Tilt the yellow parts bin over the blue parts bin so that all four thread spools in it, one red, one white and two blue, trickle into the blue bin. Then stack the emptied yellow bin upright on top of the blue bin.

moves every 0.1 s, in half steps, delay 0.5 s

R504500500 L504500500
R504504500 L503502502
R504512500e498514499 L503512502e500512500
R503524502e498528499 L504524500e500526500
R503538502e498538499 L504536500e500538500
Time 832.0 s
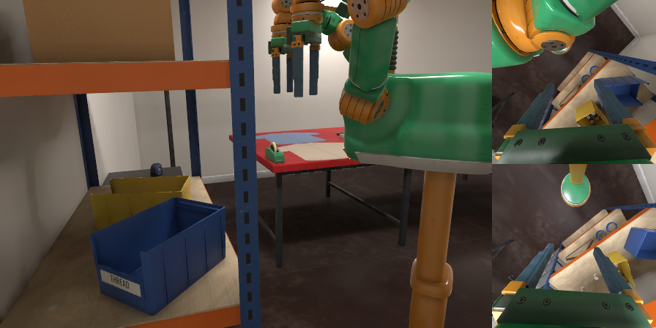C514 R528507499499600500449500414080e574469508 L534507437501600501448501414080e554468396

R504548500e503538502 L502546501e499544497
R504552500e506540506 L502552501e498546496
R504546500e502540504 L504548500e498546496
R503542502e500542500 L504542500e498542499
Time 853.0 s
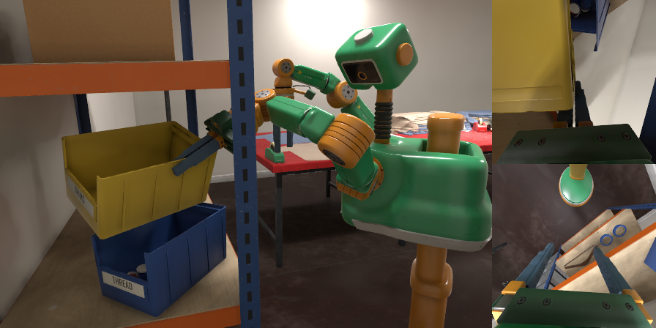C514 R528549499499600500449500414080e574511509 L467535393430544444571531437003e541519392

L515504518495492497500
L509500505
hold
hold
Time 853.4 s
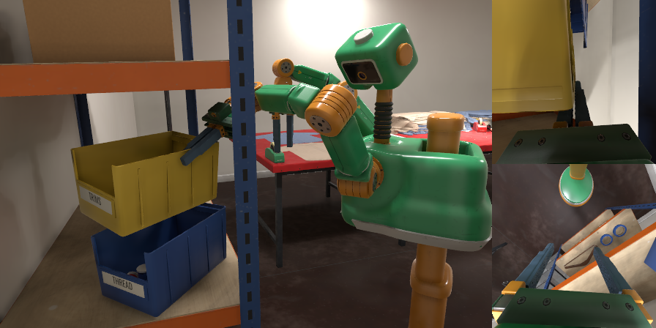C514 R528549500499600500449500414080e574511508 L470533401443544430580508440003e537510406

hold
hold
L510500490502498501500
L515502478502496501500
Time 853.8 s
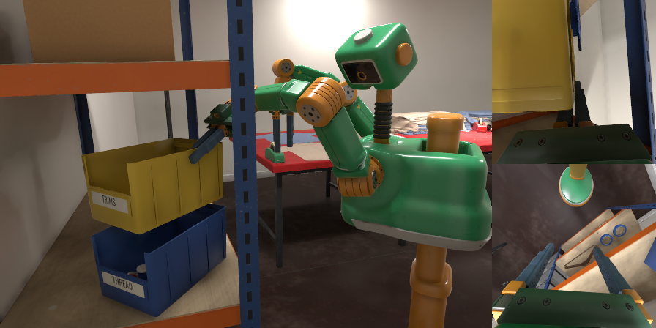C514 R528549499499600500449500414080e574511508 L472534404448543426583503444003e536509410

L516506477502494501500
L514510483502494501500
L511510493
L507508500
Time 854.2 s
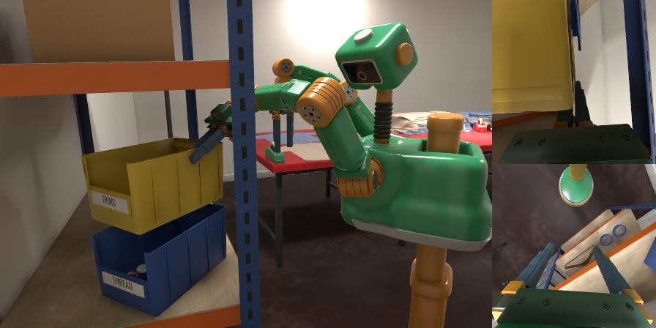C514 R528549500499600500449500414080e574511508 L472534404448543426583503444003e537509409

L503508502
L503508502
hold
hold
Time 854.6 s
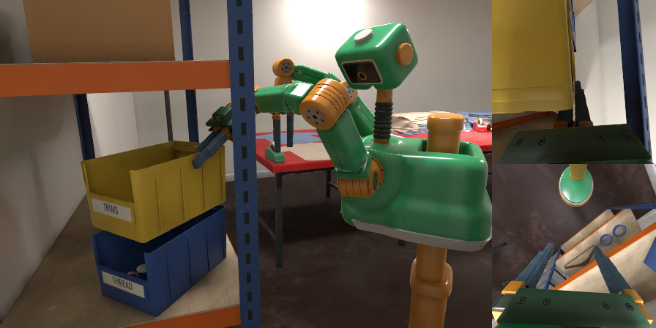C514 R528549499499600500449500414080e574511508 L475537399451544425584503447003e537510406

hold
hold
L503498502
L503500502
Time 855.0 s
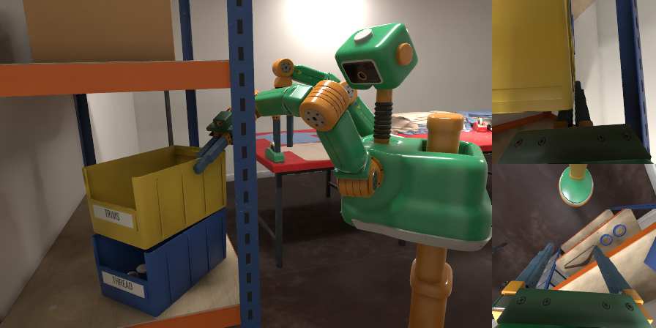C514 R528549500499600500449500414080e574511509 L475539400451544425585503447003e537511406

hold
L504500500
hold
hold
L502502501501500498523
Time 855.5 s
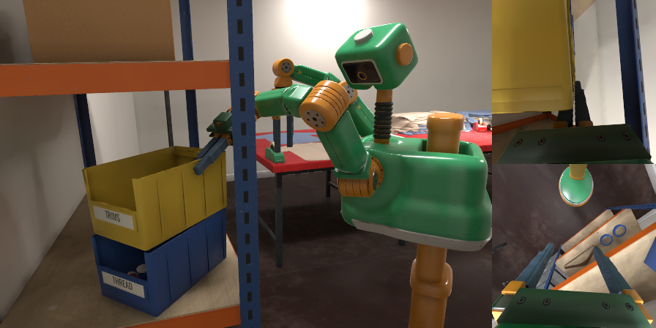C514 R528549499499600500449500414080e574511509 L475539400451544425585503447003e537511406

hold
L503492502495498501500
L504478505490496506500
L509466512488498509500
L513460517488502509500
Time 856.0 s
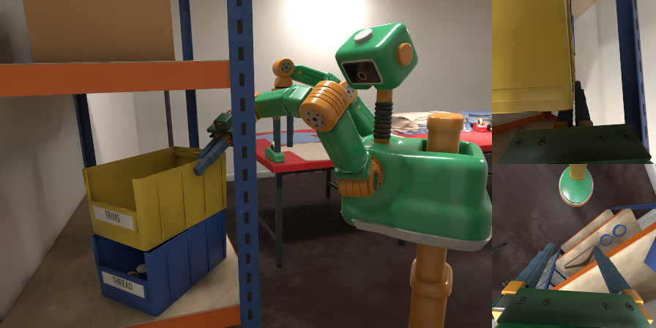C514 R528549500499600500449500414080e574511508 L475539400451544425585503447003e537511406

L521464524493514508500
L527470529503524506540
L530480529512528503540
L531488527516530500540e528514456
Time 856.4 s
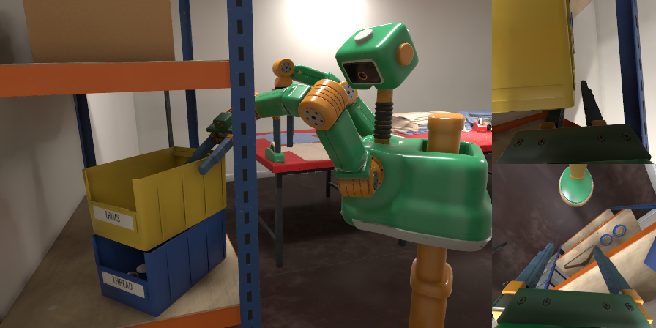C514 R528549499499600500449500414080e574511508 L475537400452540422585502448026e537509409

L532490528517530498521
L538486531517530498500
L546472536513522501500
L554458538507514504500
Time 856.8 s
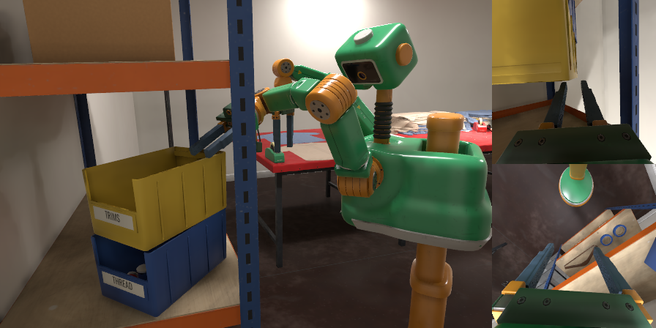C514 R528549500500600500449500414080e574511508 L479530406441536428578506438048e543508405

L550456533502508504500
L539462525501504503500
L522476515
hold
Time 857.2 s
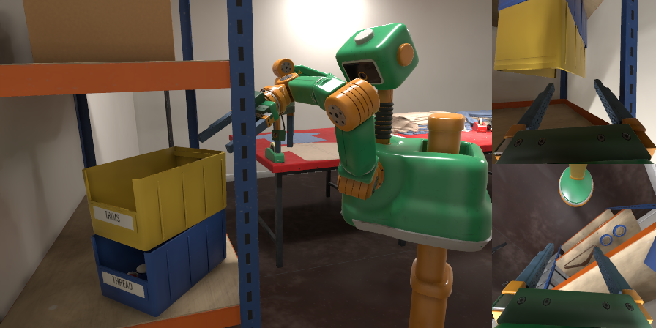C514 R528549499500600500449500414080e574511508 L486527411427543447563514424080e550511398

hold
L503500499
hold
hold
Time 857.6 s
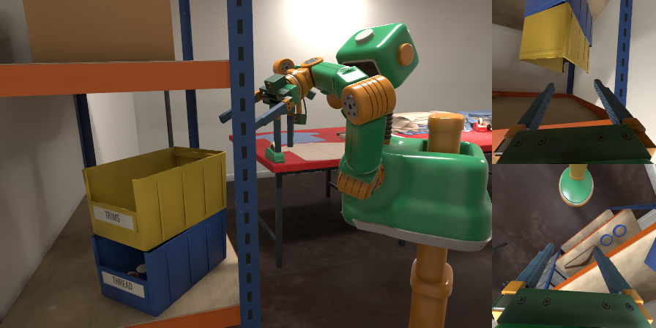C514 R528549500499600500449500414080e574511508 L495518418423542452559517421080e555508401

hold
hold
hold
hold
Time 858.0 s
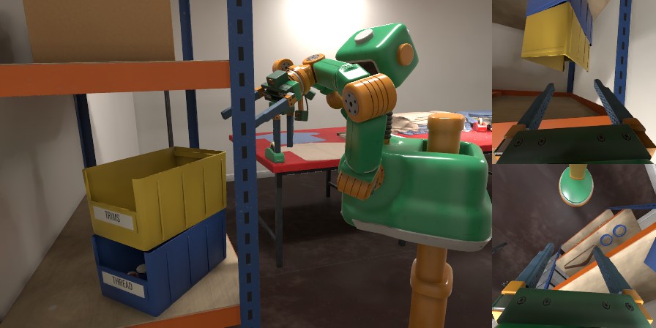C514 R528549499499600500449500414080e574511508 L495518418423543452559517421080e555508401

hold
hold
hold
hold
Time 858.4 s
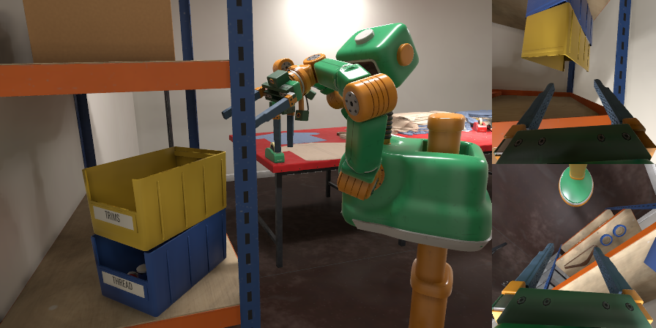C514 R528549500499600500449500414080e574511508 L495518418423543452559517421080e555508401

hold
hold
hold
hold
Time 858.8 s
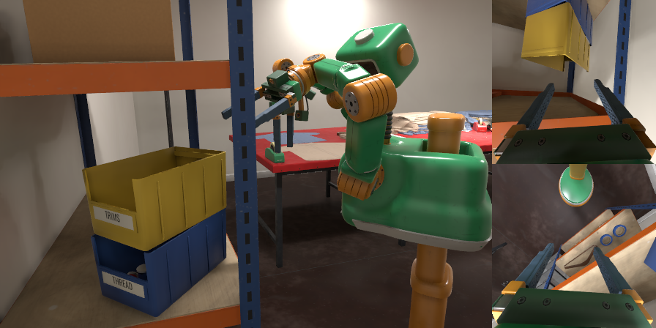C514 R528549499499600500449500414080e574511508 L495518418423543452559517421080e555508401

hold
hold
hold
hold
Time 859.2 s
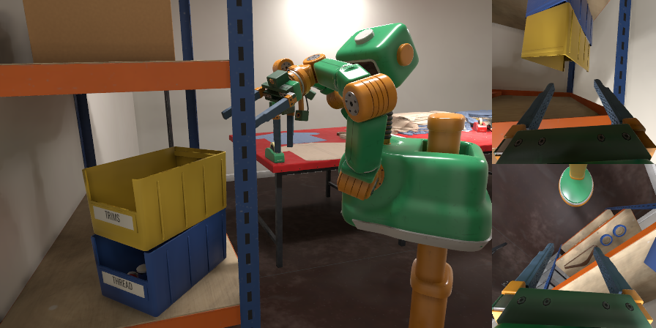C514 R528549500499600500449500414080e574511508 L495518418423543452559517421080e555508401

done
